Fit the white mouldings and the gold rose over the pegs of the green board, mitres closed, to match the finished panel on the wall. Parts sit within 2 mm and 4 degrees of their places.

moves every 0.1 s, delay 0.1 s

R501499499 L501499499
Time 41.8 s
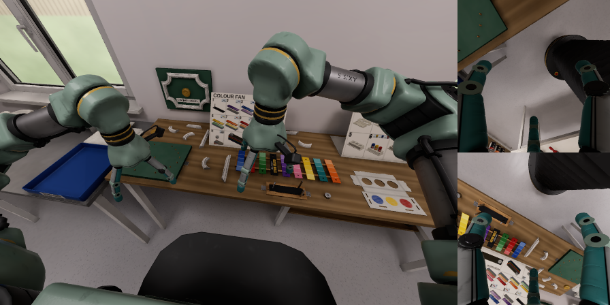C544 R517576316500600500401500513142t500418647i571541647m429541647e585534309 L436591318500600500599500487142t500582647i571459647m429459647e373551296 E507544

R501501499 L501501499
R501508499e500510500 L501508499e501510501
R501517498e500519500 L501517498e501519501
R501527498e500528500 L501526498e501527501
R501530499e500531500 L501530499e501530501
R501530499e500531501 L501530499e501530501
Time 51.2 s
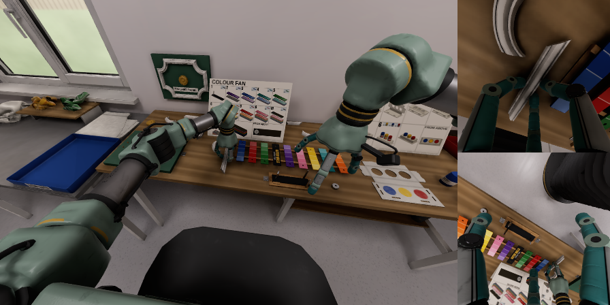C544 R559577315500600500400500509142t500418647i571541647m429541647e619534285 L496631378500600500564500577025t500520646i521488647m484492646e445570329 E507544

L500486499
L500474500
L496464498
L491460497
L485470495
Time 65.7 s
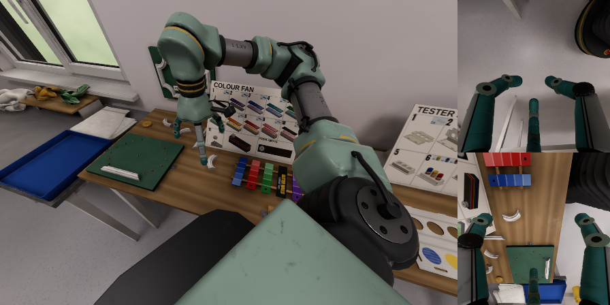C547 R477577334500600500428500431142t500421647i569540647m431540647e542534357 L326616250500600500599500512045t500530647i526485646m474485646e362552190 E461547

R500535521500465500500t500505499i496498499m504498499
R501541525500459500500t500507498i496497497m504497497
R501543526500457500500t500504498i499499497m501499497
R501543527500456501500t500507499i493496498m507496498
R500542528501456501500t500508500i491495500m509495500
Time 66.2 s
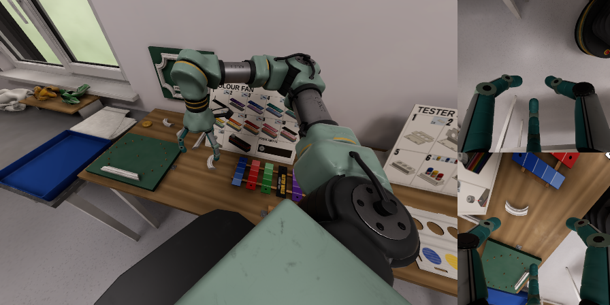C547 R477591343500600500469500405118t500432647i558533647m442533647e545540357 L326616250500600500599500512045t500530647i526485646m474485646e362552190 E461547

R499542528501456501500t500509500i490494500m510494500
R499542526501458500500t500508500i489494500m511494500
R499541521501463500500t500506500i490494500m510494500
R499538515501469500500t500506500i490494500m510494500
R499531509500480501500t500507500i490494500m510494500
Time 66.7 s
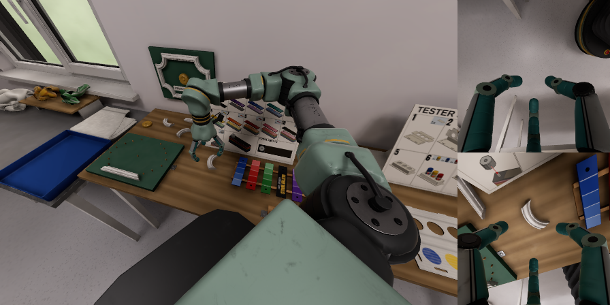C547 R476612355500600500537500407085t500445647i542524647m458524647e546547358 L326616250500600500599500512045t500530647i526485646m474485646e362552189 E461547

R500524504500489501500t500508500i490494500m510494500
R501514501t500511500i495498500m505498500
Rt500512500i496498500m504498500
Rt500506499i496498499m504498499
Rt500510497i484491495m516491495
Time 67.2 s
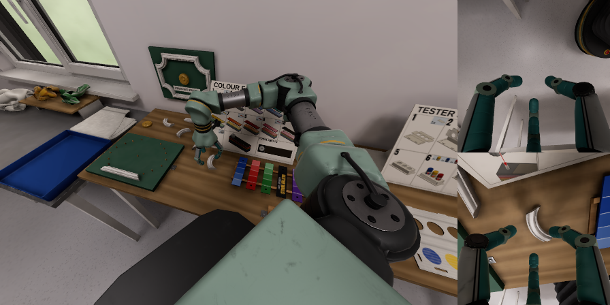C547 R476621357500600500550500413059t500461647i531518647m469518647e546552358 L326616250500600500599500512045t500530647i526485646m474485646e362552189 E461547

Rt500503500i499499500m501499500
Rt500507499i494496498m506496498
Rt500500501i507504502m493504502
Rt500499501
hold
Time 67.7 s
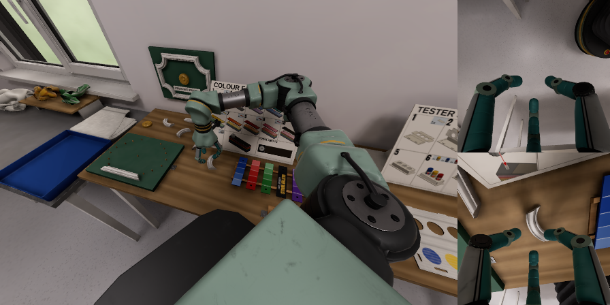C547 R476621357499600500550500413043t500468645i524514645m476514645e546552358 L326616250500600500599500512045t500530647i526485646m474485646e362552189 E461547

hold
R501499500
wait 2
R501507501
R501515502500499500500
R501521502
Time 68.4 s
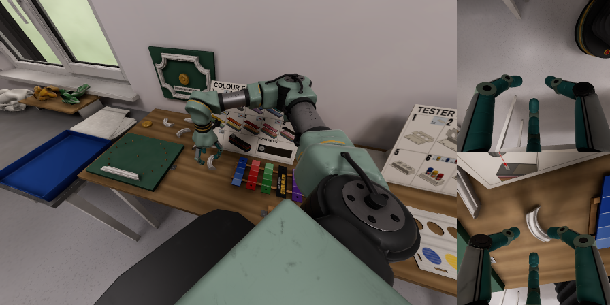C547 R476621357499600500550500413053t500465647i530517646m470517646e546552358 L326616250500600500599500512045t500530647i526485646m474485646e362552189 E461547

R501519502t500503500i498499500m502499500
R501515501t500503499i496498499m504498499
R501510501t500502500i498499500m502499500
Rt500503499i497498499m503498499
Rt500499501i501500501m499500501
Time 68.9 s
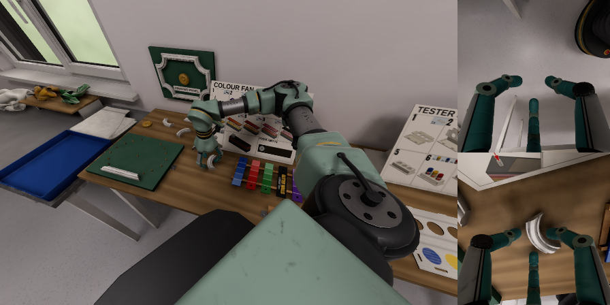C547 R476629358500600500550500414048t500468646i528516646m472516646e545556358 L326616250500600500599500512045t500530647i526485646m474485646e362552189 E461547

R501499500t500503499i496498499m504498499
Rt500503501i498499501m502499501
Rt500511500i491495500m509495500
Rt500511501i491495501m509495501
Rt500512500i490494500m510494500
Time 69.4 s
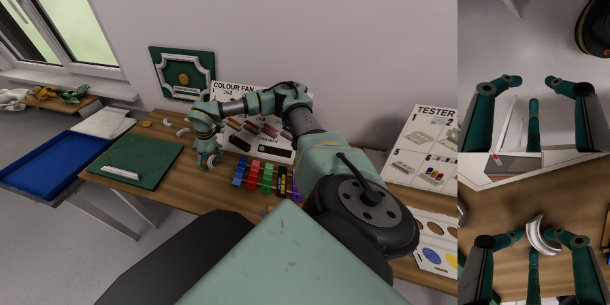C547 R476630358500600500550500414038t500473647i524514646m476514647e545557358 L326616250500600500599500512045t500530647i526485646m474485646e362552189 E461547

Rt500501499i499499499m501499499
Rt500502497i495497496m504499497
Ri494496496
Rt500505499i493495498m505499499
Ri493495498
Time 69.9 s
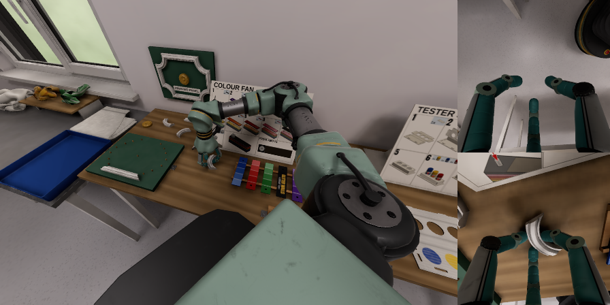C547 R476630358500600500550500414026t500480646i519511646m482509646e545557358 L326616250500600500599500512045t500530647i526485646m474485646e362552189 E461547

hold
hold
hold
R501497499
R501494499
R501484499
